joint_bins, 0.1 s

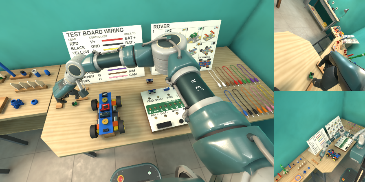R joints 88 2 -104 79 107 -38 -42, 478 255 857, 17 9 -98, -29 96 4, 24, tips 15 19 124, 15 75 125, 6 43 74, -10 40 66, -21 39 60. Torso joints 643. Base. Head -10 54. Camera 126 -12 1354, 57 -10 -82, -17 -99 0

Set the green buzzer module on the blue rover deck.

121 124 131 120 124 126 119 64 128 128 128 128 128 128 128 128 128 128 128 128 128 128 128 128 128 128 128 128 128
